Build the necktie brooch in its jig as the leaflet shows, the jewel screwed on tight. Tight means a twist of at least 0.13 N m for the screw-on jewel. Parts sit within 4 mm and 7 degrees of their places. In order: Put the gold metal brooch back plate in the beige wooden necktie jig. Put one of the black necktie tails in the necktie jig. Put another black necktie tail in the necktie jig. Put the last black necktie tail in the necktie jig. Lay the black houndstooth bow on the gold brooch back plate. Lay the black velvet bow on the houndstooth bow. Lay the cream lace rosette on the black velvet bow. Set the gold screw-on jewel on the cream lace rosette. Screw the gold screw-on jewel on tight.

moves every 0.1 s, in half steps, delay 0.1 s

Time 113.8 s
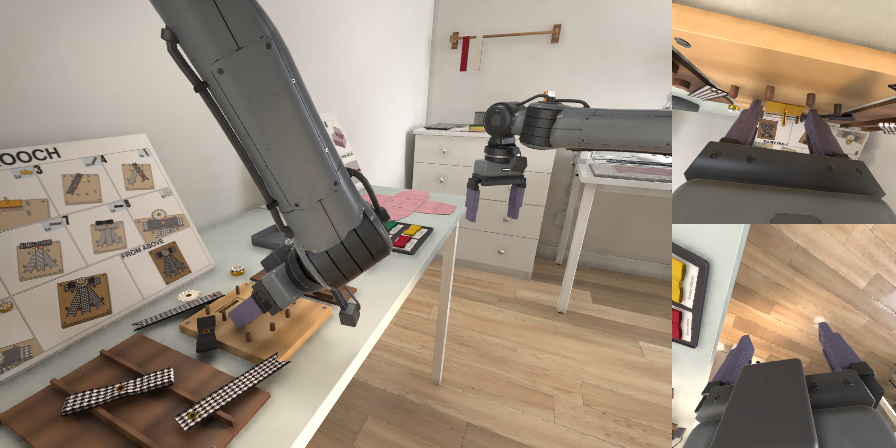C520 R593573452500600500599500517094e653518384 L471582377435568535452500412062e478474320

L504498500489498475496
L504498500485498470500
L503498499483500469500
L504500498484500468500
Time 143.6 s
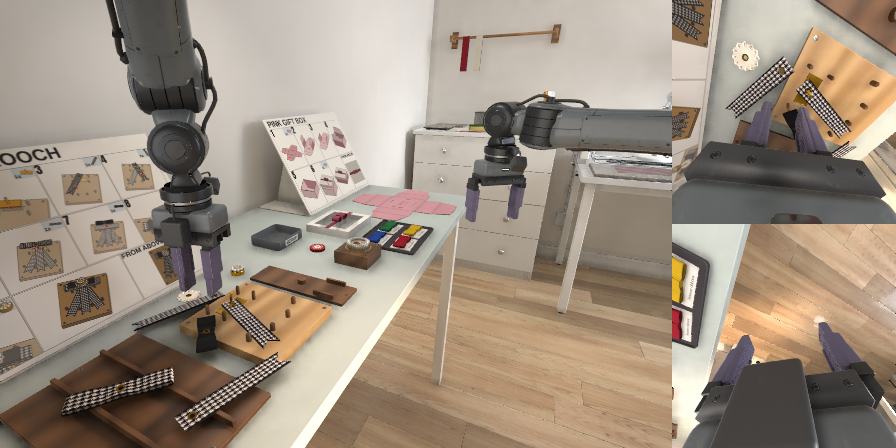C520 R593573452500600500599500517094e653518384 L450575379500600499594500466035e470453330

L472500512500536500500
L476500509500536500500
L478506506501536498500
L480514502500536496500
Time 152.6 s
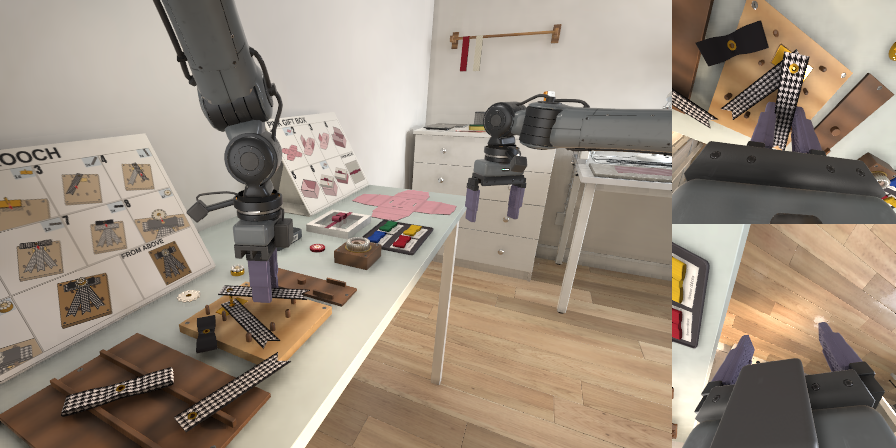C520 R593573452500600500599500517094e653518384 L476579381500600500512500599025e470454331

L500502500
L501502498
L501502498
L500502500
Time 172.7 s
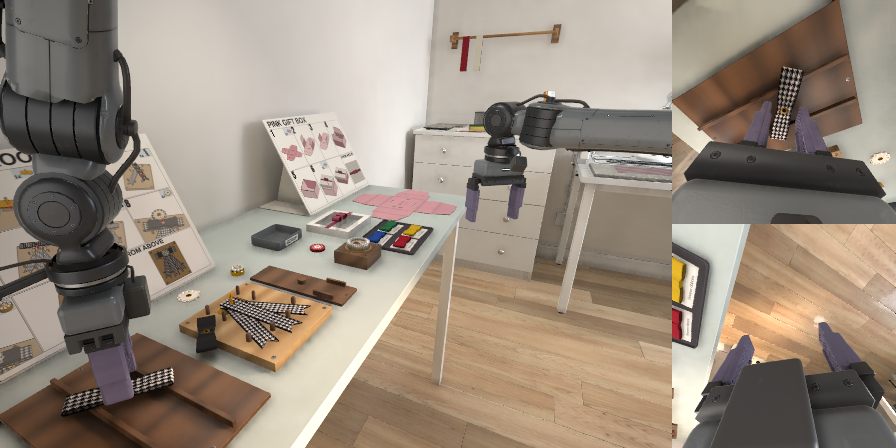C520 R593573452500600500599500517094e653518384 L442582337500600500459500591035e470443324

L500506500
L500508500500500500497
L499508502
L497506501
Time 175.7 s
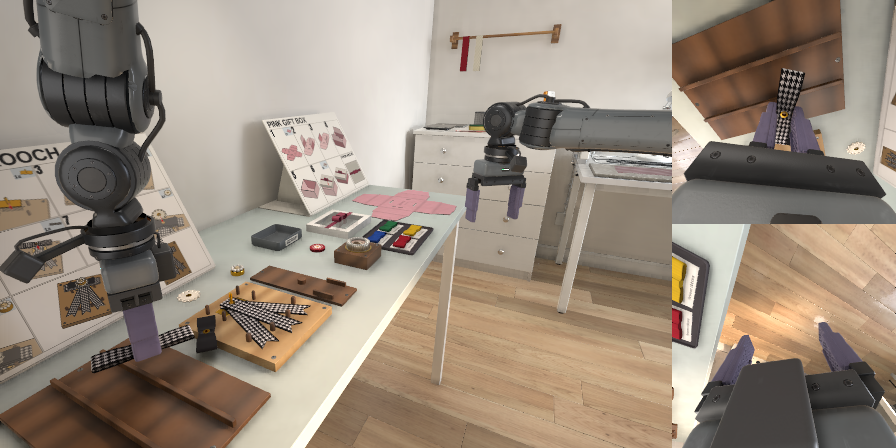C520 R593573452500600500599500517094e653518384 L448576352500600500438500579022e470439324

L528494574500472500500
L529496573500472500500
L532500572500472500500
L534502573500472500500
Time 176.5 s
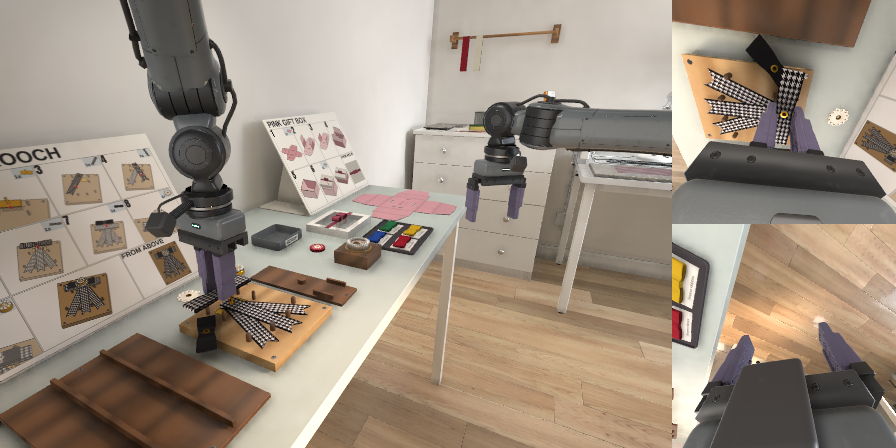C520 R593573452500600500599500517094e653518384 L461577381500600500413500550023e470452331

L506506510500496500500
hold
hold
hold
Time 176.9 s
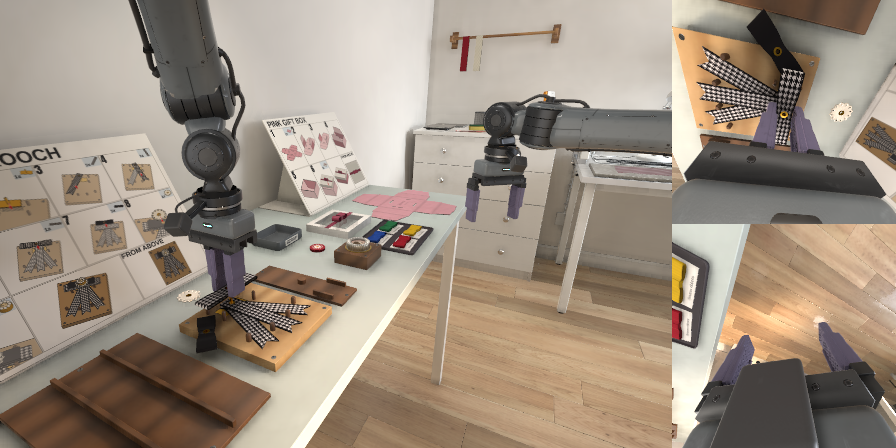C520 R593573452500600500599500517094e653518384 L461578382500600500412500548022e470454332

hold
hold
L503500499
L504500500
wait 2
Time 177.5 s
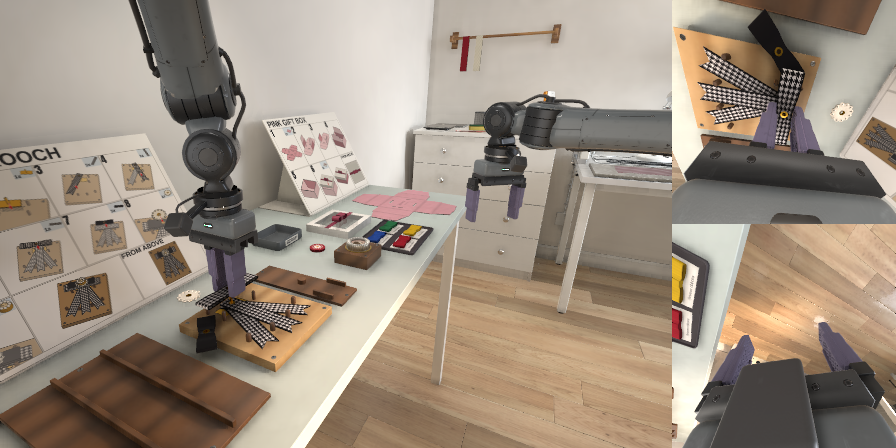C520 R593573452500600500599500517094e653518384 L462578382500600500412500548022e470454331

hold
L501500503
hold
hold
L500502500
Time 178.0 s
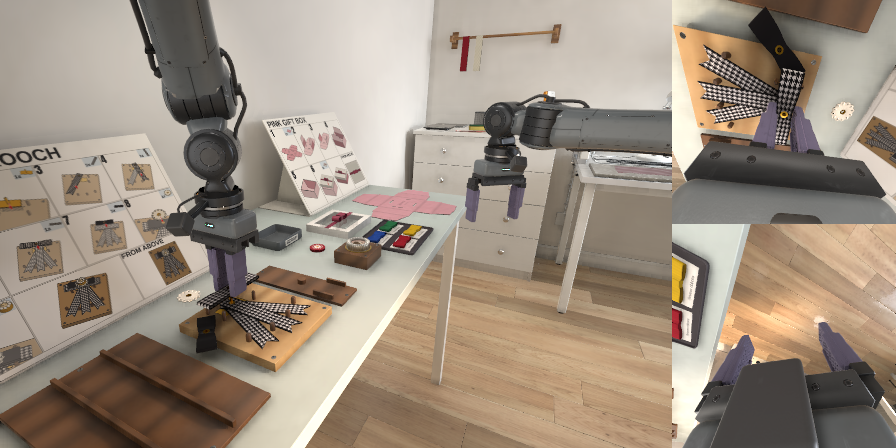C520 R593573452500600500599500517094e653518384 L462578382500600500412500548022e470454332

hold
L500502500
hold
L500502500
hold
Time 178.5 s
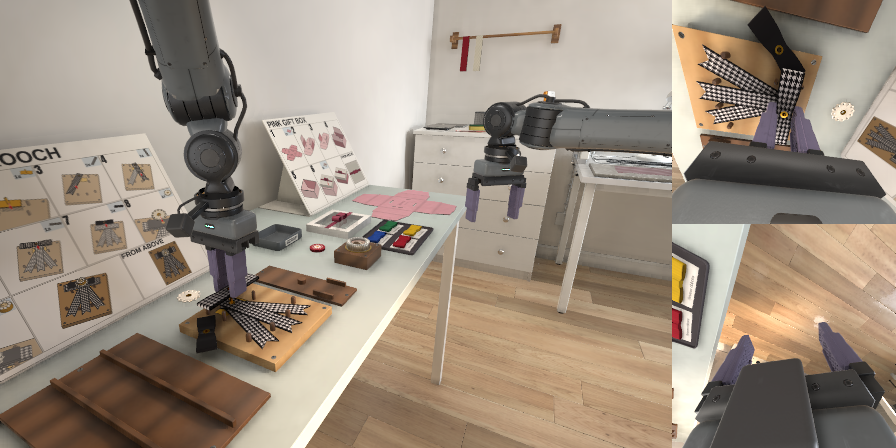C520 R593573452500600500599500517094e653518384 L462578382500600500412500548022e470454332

hold
hold
L500502500
hold
L500504500
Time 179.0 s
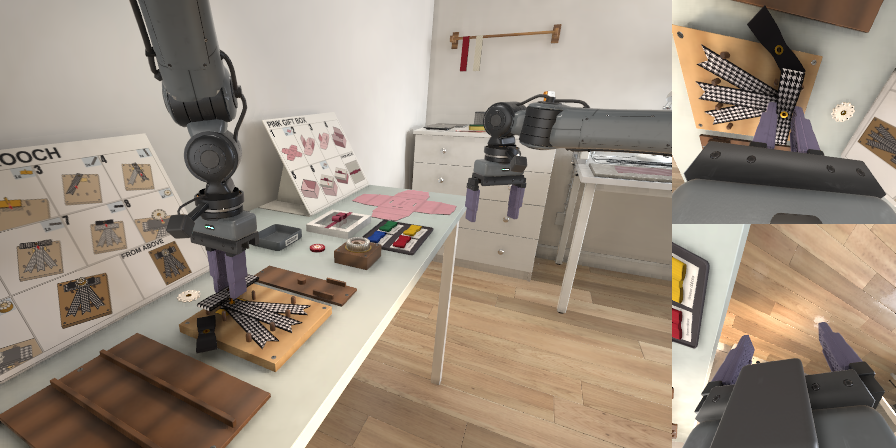C520 R593573452500600500599500517094e653518384 L462579382500600500412500548022e470455332

L500504500
L502504501
L502504501
hold
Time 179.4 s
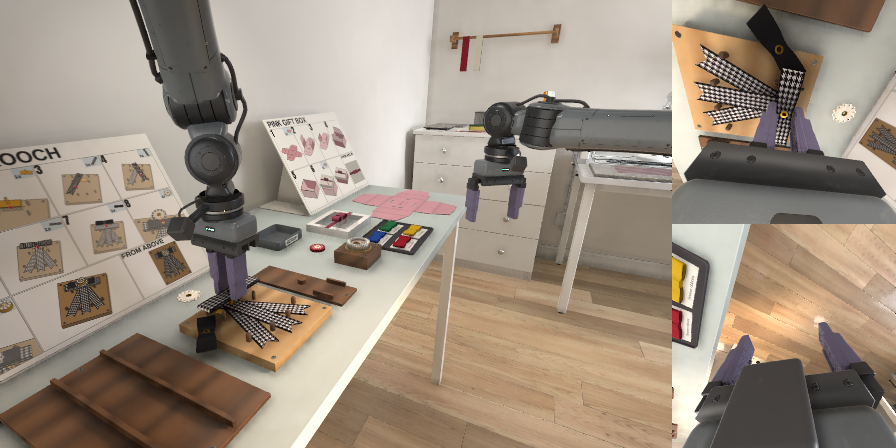C520 R593573452500600500599500517094e653518384 L462579382500600500412500548022e471455332

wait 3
L498502499
hold
L498502499
L500502500
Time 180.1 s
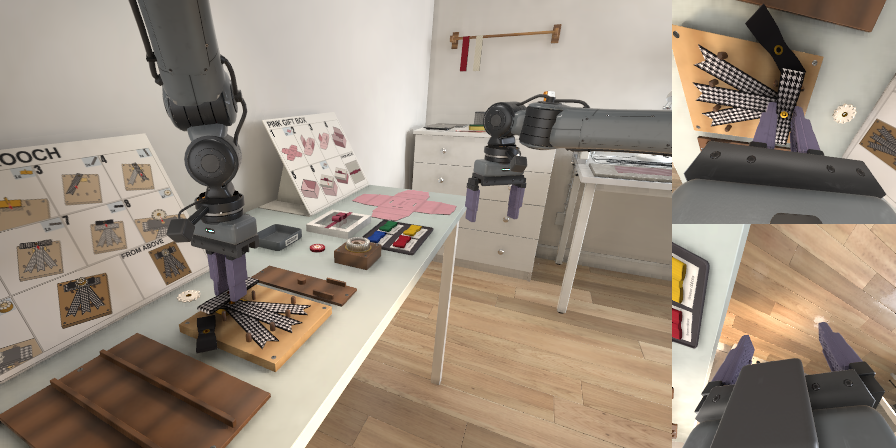C520 R593573452500600500599500517094e653518384 L462580382500600500412500548022e471456332

L500502500
L500502500
L500504500
hold
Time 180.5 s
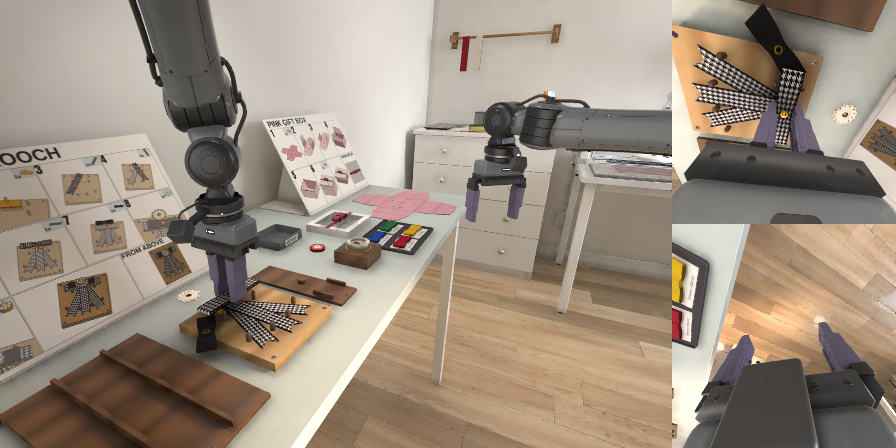C520 R593573452500600500599500517094e653518384 L462580382500600500412500548022e471456332

L501504498
hold
L500504500
L499504502
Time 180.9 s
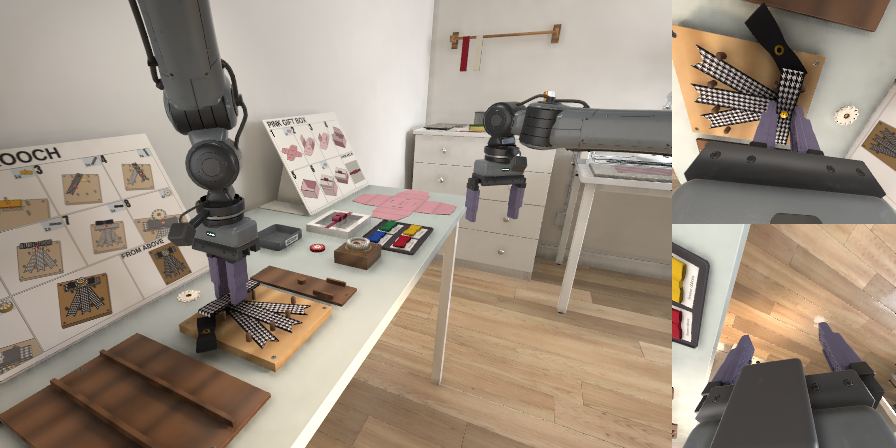C520 R593573452500600500599500517094e653518384 L462581382500600500412500548022e471457333

L501504503
L502504501
L501504498
L501504498
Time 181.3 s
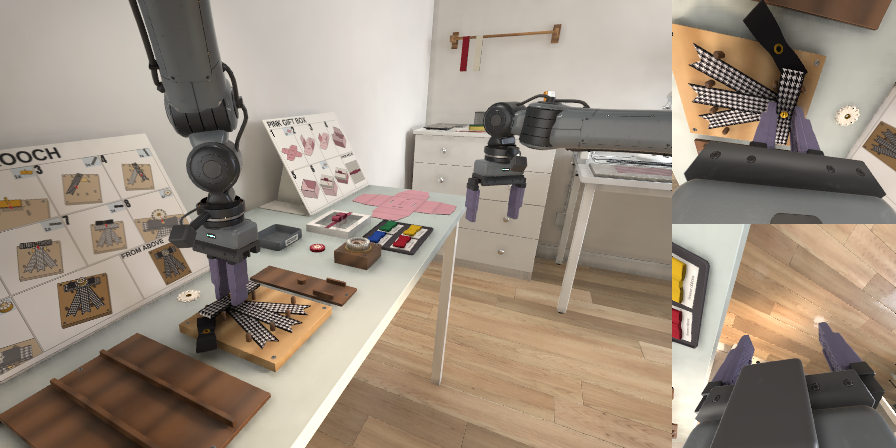C520 R593573452500600500599500517094e653518384 L462582382500600500412500548022e471457333

L500504500
hold
L500502500
L498502499
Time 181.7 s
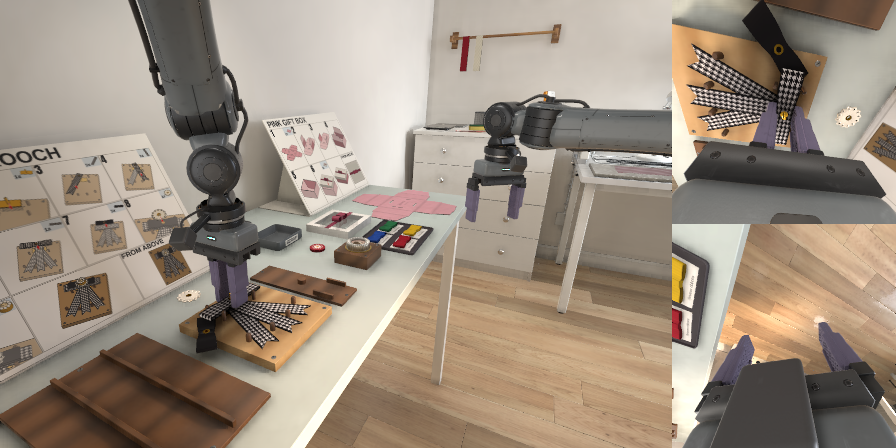C520 R593573452500600500599500517094e653518384 L462583382500600500412500548022e471458333

L498502499
hold
hold
L500500500500500500515
L500500500500500500508
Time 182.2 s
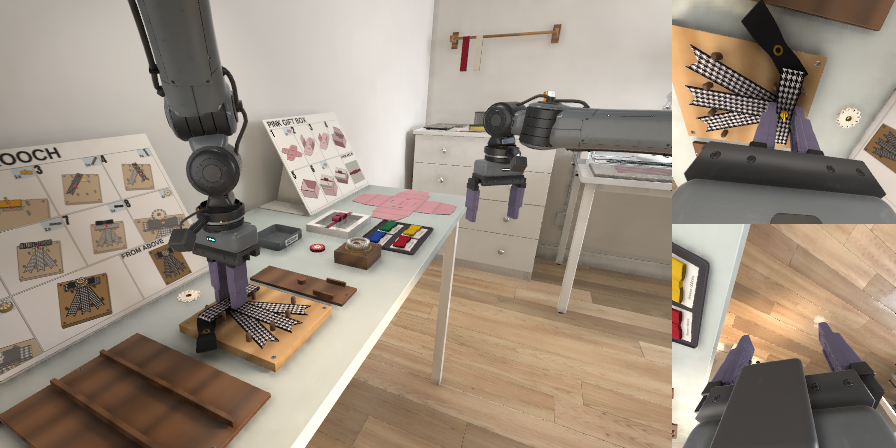C520 R593573452500600500599500517094e653518384 L462583382500600500412500548022e471458333

hold
hold
hold
hold
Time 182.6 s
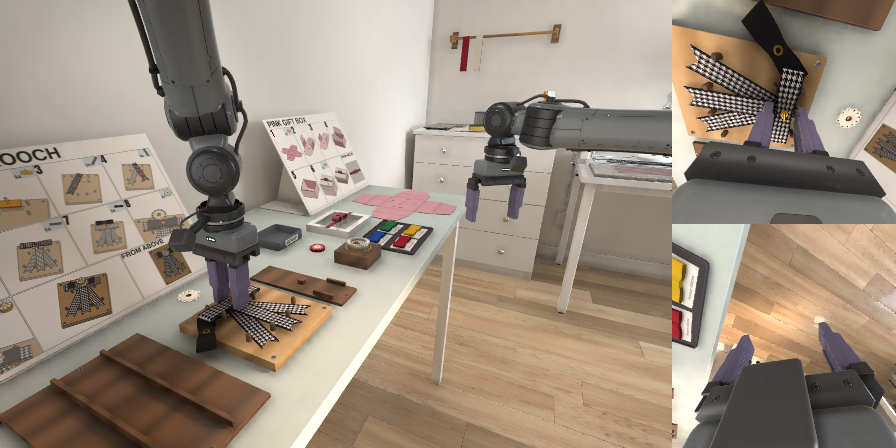C520 R593573452500600500599500517094e653518384 L462583382500600500412500548030e471458333

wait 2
L500490500
L499480497
L496476491500492500500
L494482483500482500500
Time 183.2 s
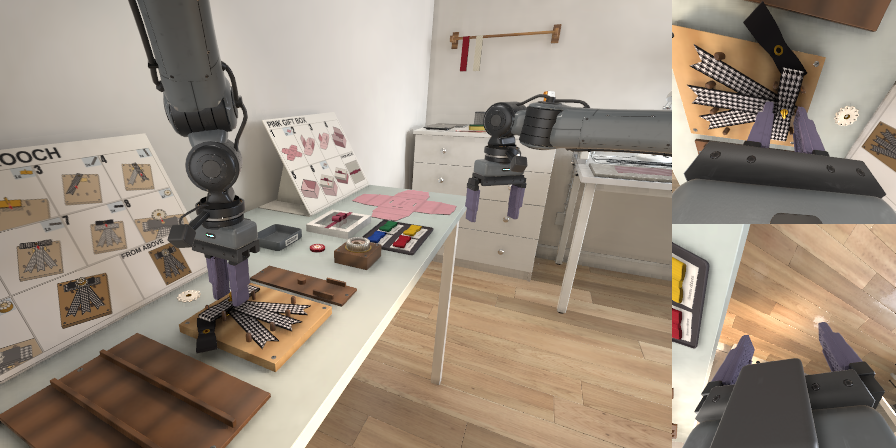C520 R593573452500600500599500517094e653518384 L461580381499600500411500546030e470455332

L492490477500476500500
L492496474500470500500
L492500474501468498500
L493500473500468500500
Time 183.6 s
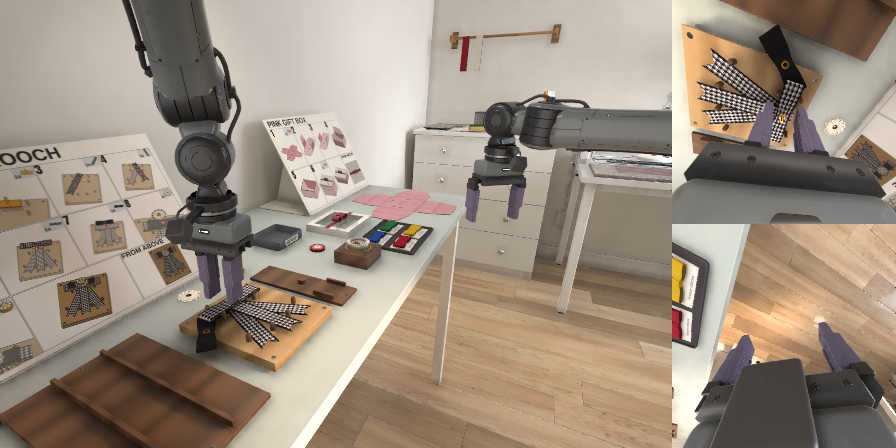C520 R593573452500600500599500517094e653518384 L460578376500600500403500526030e470451329

L493498473500468500500
L493500473500468500500
L492500474500468500500
L495500476500468500500
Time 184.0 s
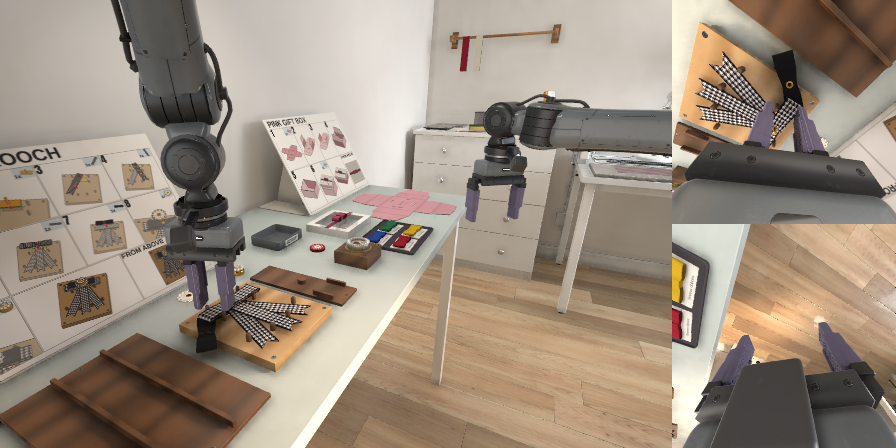C520 R593573452500600500599500517094e653518384 L458578370500600500400500501030e470448328

L498502476500468500500
L499504478500468500500
L499508481500470500500
L499514486500476500500
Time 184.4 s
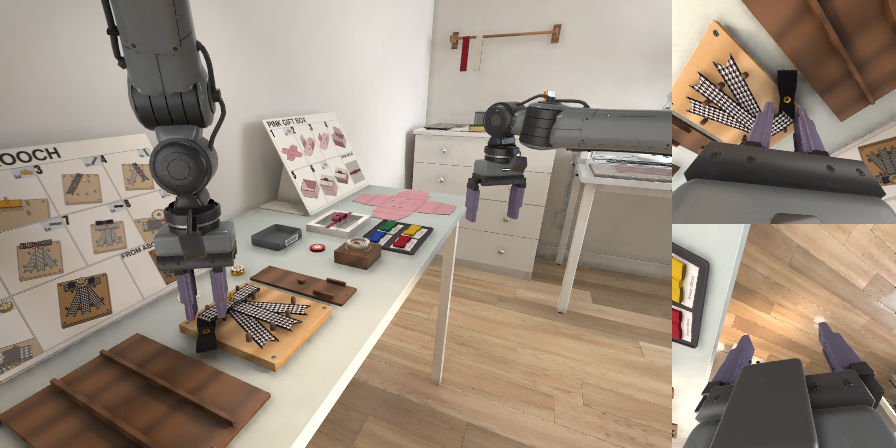C520 R593573452500600500599500517094e653518384 L458579366499600500402499480030e470446327

L500512488500484500500
L501508494500490500500
L499504497500494500500
hold
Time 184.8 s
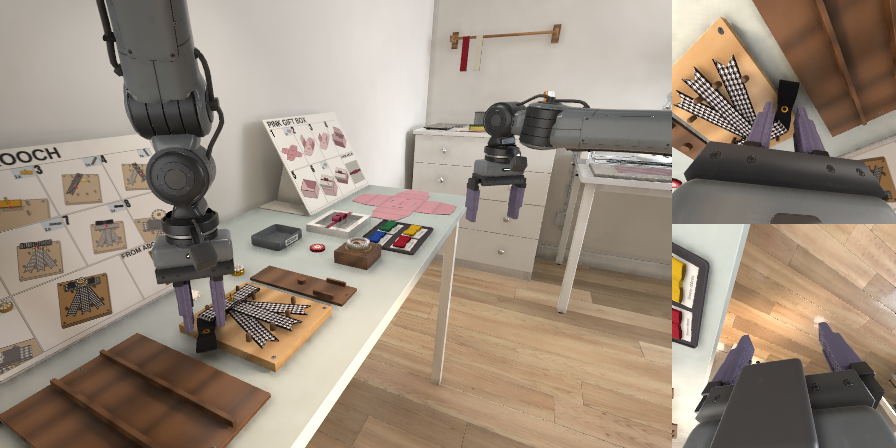C520 R593573452500600500599500517094e653518384 L458581364500600500405499469030e470447327

hold
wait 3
L498502499
L498504499
L501506498
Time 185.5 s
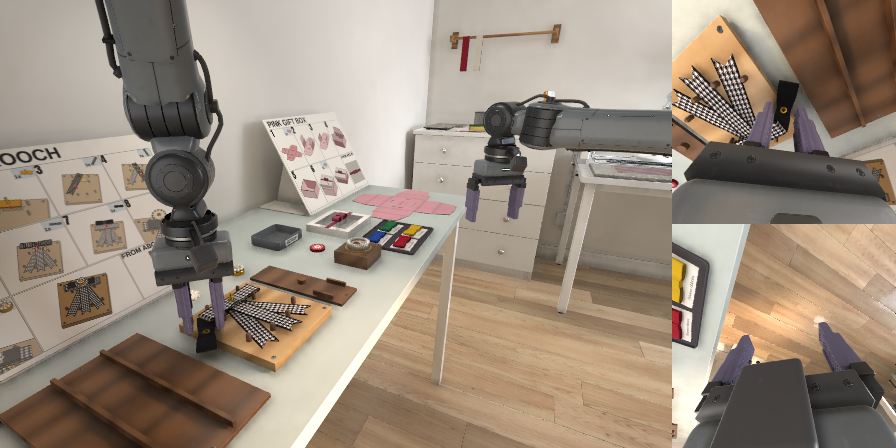C520 R593573452500600500599500517094e653518384 L457582364500600500405500468030e470447327

L503506499
L500508500
L498508499
L501508498
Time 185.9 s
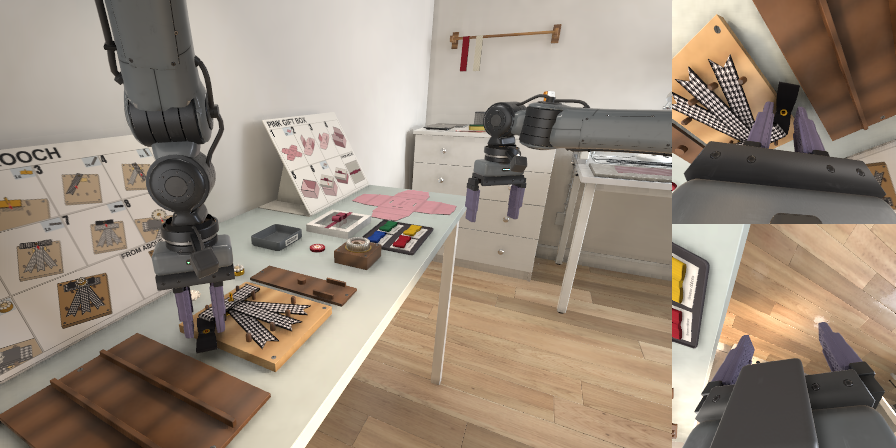C520 R593573452500600500599500517094e653518384 L457583364500600500405500468030e470449327

L501508498
L498508499
L497504501
L499502502
